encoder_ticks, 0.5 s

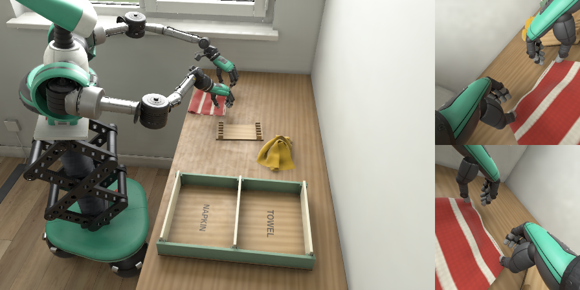R joints 87 17 -91 78 39 -60 67, 645 26 44, 13 2 -99, 98 14 13, 25, tips 14 27 125, 21 67 125, 4 67 125, -12 68 122, -28 69 109. L joints 94 36 -99 60 113 -36 -29, 702 174 52, 10 -8 -99, -76 64 -13, 29, tips 15 -25 124, 21 -69 125, 4 -69 125, -13 -70 122, -28 -71 110. Torso joints 213. Base. Camera 331 -1283 975, 16 73 -66, 98 -22 0
3036,2243,1018,2933,2490,1367,2806,25,14,27,125,21,67,125,4,67,125,-12,68,122,-28,69,109,3122,2460,916,2728,3333,1641,1722,29,15,-25,124,21,-69,125,4,-69,125,-13,-70,122,-28,-71,110,213,0,0,2048

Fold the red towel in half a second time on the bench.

3067,2277,1014,3027,2454,1328,2859,37,15,19,125,21,74,125,4,75,125,-12,75,122,-28,77,109,3157,2533,902,2837,3327,1682,1754,43,15,-16,124,21,-77,125,4,-78,125,-13,-78,121,-28,-80,110,212,0,0,2048
